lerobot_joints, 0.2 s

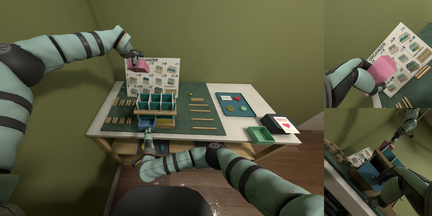R joints 54 4 -96 84 103 120 -115, 431 90 850, 75 1 -67, 67 5 74, 43, tips 13 11 104, 18 67 106, 3 67 105. L joints 104 48 -92 67 -119 64 -148, 687 170 1123, 9 1 -100, -100 0 -9, 10, tips 13 -27 104, 18 -49 105, 4 -50 103. Torso joints 286. Base. Camera 119 4 1414, 68 3 -73, 4 -100 0
{"right_j1.pos": 53.9, "right_j2.pos": 3.9, "right_j3.pos": -96.3, "right_j4.pos": 83.8, "right_j5.pos": 103.4, "right_j6.pos": 120.3, "right_j7.pos": -115.3, "right_grip.pos": 54, "right_thumb_x.pos": 12.6, "right_thumb_y.pos": 11.4, "right_thumb_z.pos": 104.4, "right_index_x.pos": 17.6, "right_index_y.pos": 67.2, "right_index_z.pos": 105.6, "right_middle_x.pos": 3.1, "right_middle_y.pos": 67.4, "right_middle_z.pos": 105.3, "left_j1.pos": 104.1, "left_j2.pos": 47.6, "left_j3.pos": -91.7, "left_j4.pos": 66.8, "left_j5.pos": -118.5, "left_j6.pos": 63.7, "left_j7.pos": -147.9, "left_grip.pos": 12, "left_thumb_x.pos": 13.1, "left_thumb_y.pos": -27.2, "left_thumb_z.pos": 103.6, "left_index_x.pos": 17.9, "left_index_y.pos": -48.9, "left_index_z.pos": 104.5, "left_middle_x.pos": 3.9, "left_middle_y.pos": -49.8, "left_middle_z.pos": 102.6, "t1.pos": 286.4, "forward.pos": 0.0, "left.pos": 0.0, "turn_left.pos": 0.0}

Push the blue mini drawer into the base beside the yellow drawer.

{"right_j1.pos": 54.2, "right_j2.pos": 4.0, "right_j3.pos": -95.9, "right_j4.pos": 83.1, "right_j5.pos": 104.5, "right_j6.pos": 118.9, "right_j7.pos": -114.2, "right_grip.pos": 54, "right_thumb_x.pos": 12.6, "right_thumb_y.pos": 11.6, "right_thumb_z.pos": 104.4, "right_index_x.pos": 17.6, "right_index_y.pos": 67.4, "right_index_z.pos": 105.6, "right_middle_x.pos": 3.1, "right_middle_y.pos": 67.3, "right_middle_z.pos": 105.3, "left_j1.pos": 104.1, "left_j2.pos": 47.6, "left_j3.pos": -91.7, "left_j4.pos": 66.8, "left_j5.pos": -118.6, "left_j6.pos": 63.7, "left_j7.pos": -147.8, "left_grip.pos": 0, "left_thumb_x.pos": 14.4, "left_thumb_y.pos": -36.8, "left_thumb_z.pos": 100.7, "left_index_x.pos": 17.3, "left_index_y.pos": -46.0, "left_index_z.pos": 103.7, "left_middle_x.pos": 3.9, "left_middle_y.pos": -48.6, "left_middle_z.pos": 102.3, "t1.pos": 286.4, "forward.pos": -0.2, "left.pos": 0.1, "turn_left.pos": 0.0}
